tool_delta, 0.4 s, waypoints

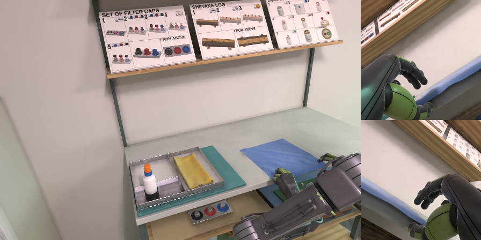R 609 691 892, -33 47 82, -18 -88 44, 31, tips 15 24 124, 24 70 125, 6 70 125, -10 40 66, -21 39 59. L 381 691 817, -12 47 87, 6 88 -47, 31, tips 15 -24 124, 23 -70 125, 6 -70 125, -10 -40 66, -21 -39 59. Base. Camera 699, -4 41 91, 100 9 0

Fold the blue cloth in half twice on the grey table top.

R499507506500500500499t500500500i500499500r500500500l500500500 L499493507500500500501t500500500m500501500r500499499l500500500 B500500500
